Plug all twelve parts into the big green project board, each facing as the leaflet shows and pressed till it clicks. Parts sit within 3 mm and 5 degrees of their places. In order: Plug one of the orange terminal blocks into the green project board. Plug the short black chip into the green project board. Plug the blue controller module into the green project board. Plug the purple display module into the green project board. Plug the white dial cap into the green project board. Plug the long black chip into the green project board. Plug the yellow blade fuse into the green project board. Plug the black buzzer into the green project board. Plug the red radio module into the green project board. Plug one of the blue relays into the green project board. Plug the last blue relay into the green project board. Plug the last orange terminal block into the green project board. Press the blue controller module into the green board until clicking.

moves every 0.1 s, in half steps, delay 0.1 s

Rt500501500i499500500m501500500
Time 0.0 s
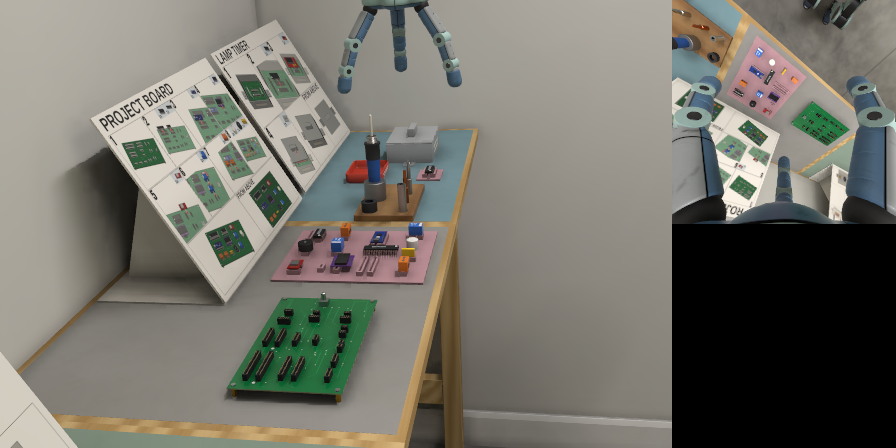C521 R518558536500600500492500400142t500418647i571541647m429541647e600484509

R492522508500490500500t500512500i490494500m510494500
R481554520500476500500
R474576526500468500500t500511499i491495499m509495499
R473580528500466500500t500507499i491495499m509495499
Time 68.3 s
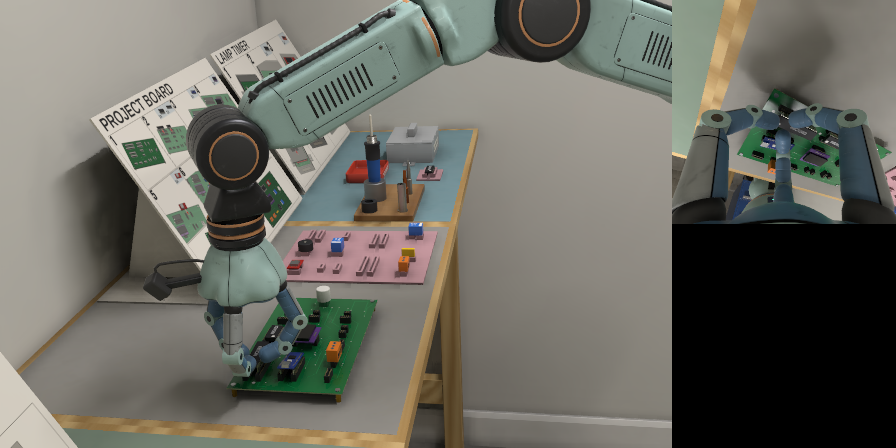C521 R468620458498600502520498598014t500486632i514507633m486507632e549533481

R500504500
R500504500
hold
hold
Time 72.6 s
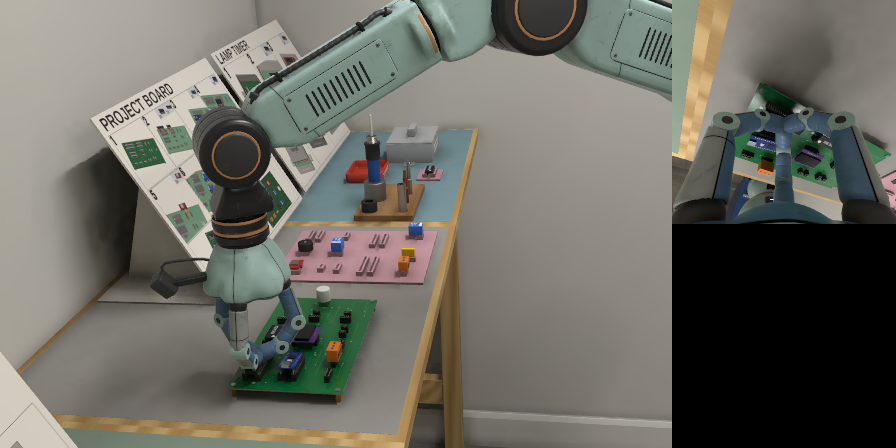C521 R469622461500600500520500598000t500494631i506503631m494503631e549532484

hold
hold
R500498500t500509493i487493489m514492488
R500496500t500499498i497498495m503498495
R500492500t500488500i510506500m490506500
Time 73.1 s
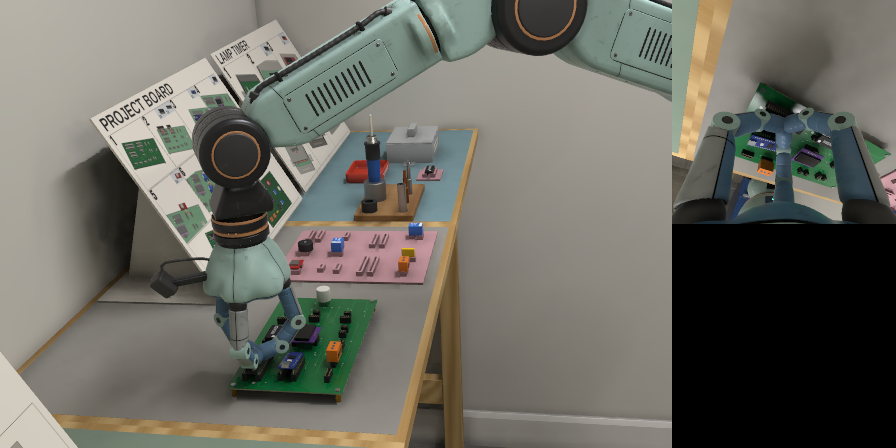C521 R469621462500600500520500598000t500493631i506503631m494503631e549532484

R499486498t500485502i514508501m486509501
R499476498t500486503i513508503
R502468501t500493501m492505502
R511462516t500497500
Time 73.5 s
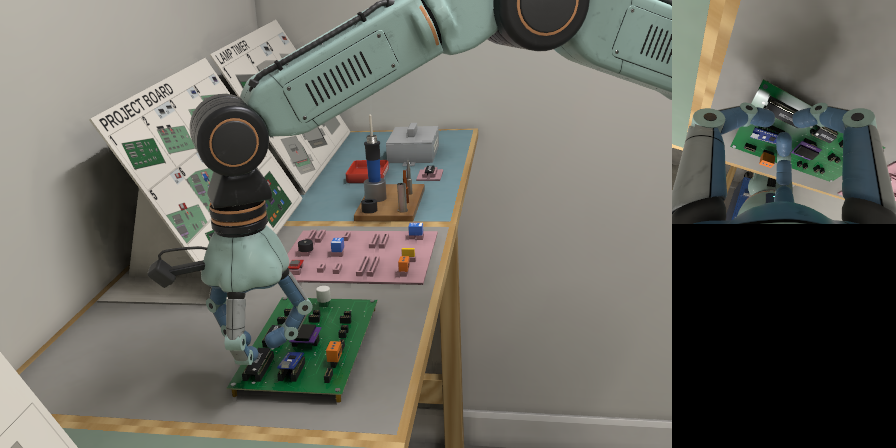C521 R469616461500600500520500598028t500478633i519511632m481511632e550530484

R518462526
R514478521
hold
hold
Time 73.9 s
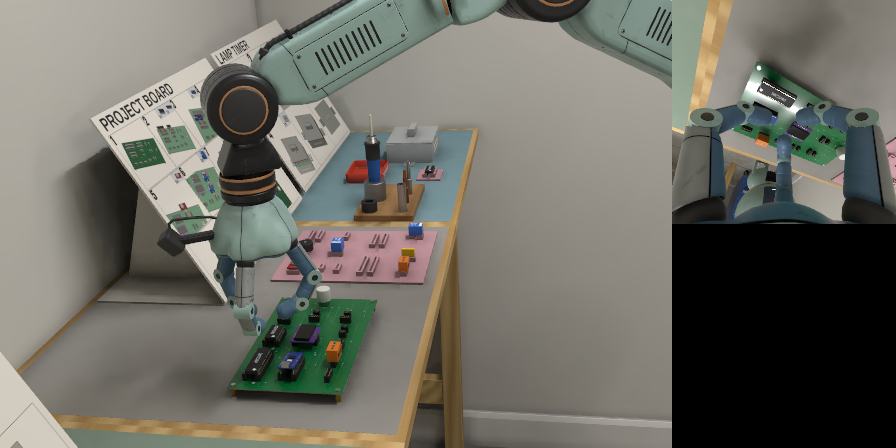C521 R472611465500600500520500598030t500477633i520511633m480512633e553524486

R500500500
hold
Rt500493506i506504506m494503506
Rt500478513i522513514m478512514
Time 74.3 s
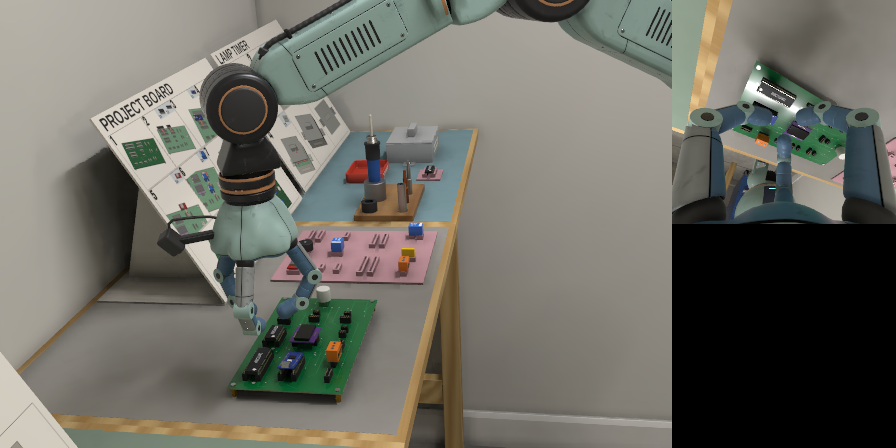C521 R472611465500600500520500598030t500477633i520512633m480512633e553524486

Rt500455515i536521515m463521515
Rt500452508i543524508m457525508
Rt500467501i529517501m471517501
Rt500482497i518510497m483510497
